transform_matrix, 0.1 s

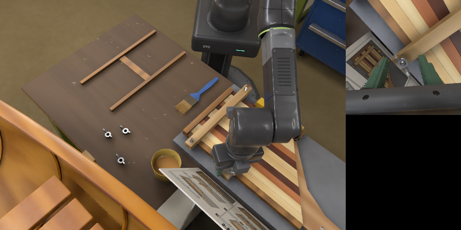R 707 21 74, 0 0 -100, -35 94 0, 50. Base. Camera 1040 -97 846, -52 -6 -85, -14 99 2
matrix: -0.938 -0.347 0.001 0.707 -0.347 0.938 -0.004 0.021 0.000 -0.004 -1.000 0.074; gripper: 0.050
base: 0.000 0.000 0.000

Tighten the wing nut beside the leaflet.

matrix: -0.898 -0.440 0.001 0.707 -0.440 0.898 -0.004 0.021 0.000 -0.004 -1.000 0.074
